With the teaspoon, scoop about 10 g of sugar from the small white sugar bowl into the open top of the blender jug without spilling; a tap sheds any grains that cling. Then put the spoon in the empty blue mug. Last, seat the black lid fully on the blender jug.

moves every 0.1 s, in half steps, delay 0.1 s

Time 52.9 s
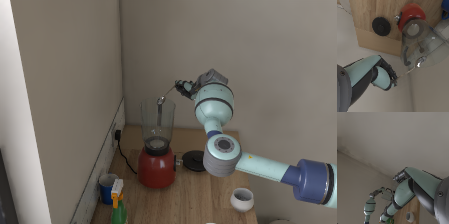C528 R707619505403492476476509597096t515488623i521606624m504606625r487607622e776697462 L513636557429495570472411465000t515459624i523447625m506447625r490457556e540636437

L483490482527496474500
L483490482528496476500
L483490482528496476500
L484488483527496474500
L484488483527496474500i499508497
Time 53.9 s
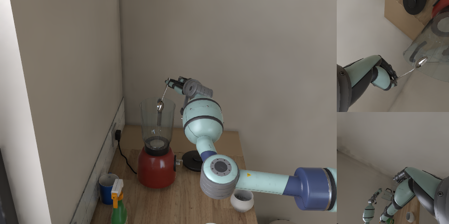C528 R707619505403492476476509597096t515488623i521606624m504606625r487607622e776697462 L504632549421497562445458428000t515459624i523447625m506447625r490457556e537643423

L496484493
L500480496
L501500497
L501522497
L500514496
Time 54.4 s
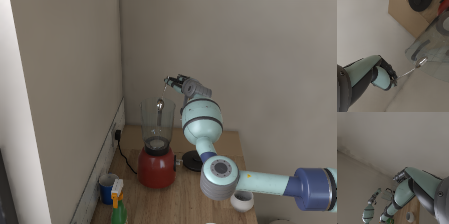C528 R707619505403492476476509597096t515488623i521606624m504606625r487607622e776697462 L504631549421497561444463426000t515459624i523447625m506447625r490457556e537644422

L500496496
L500492496
hold
hold
hold
L505472502490504507500
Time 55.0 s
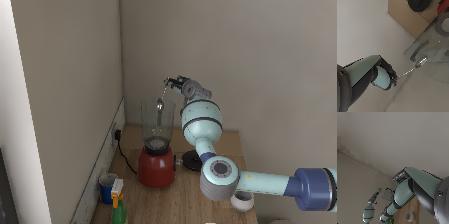C528 R707619505403492476476509597096t515488623i521606624m504606625r487607622e776697462 L504631549421497561444462426000t515459624i523447625m506447625r490457556e537644422

L514444506482512517500
L540428503476516519500
L566428496475516520500
L596454480483510514500
L614488464
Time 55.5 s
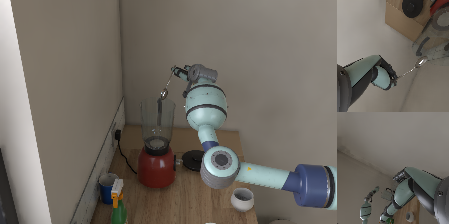C528 R707619505403492476476509597096t515488623i521606624m504606625r487607622e776697462 L512618551428498570443443440000t515459624i523447625m506447625r490457556e538639429

L614520455499496498500
L610544455501492497500
L597568457502488495500
L585586459502484495500
L578596458502482495500
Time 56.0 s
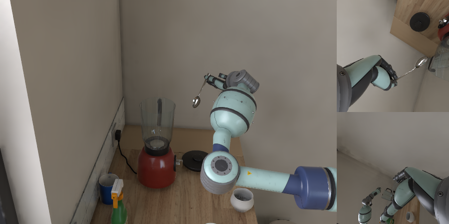C528 R707619504403492476476509597096t515488623i521606624m504606625r487607622e776697462 L540623541427499568446441440000t515459624i523447625m506447625r490457556e537641424

L575598458502482495500t500486495
L572598457501482493500
L570598458499482494500
Re491500505 L571600459500482496500e517482577
L573600459500482496500e521478593
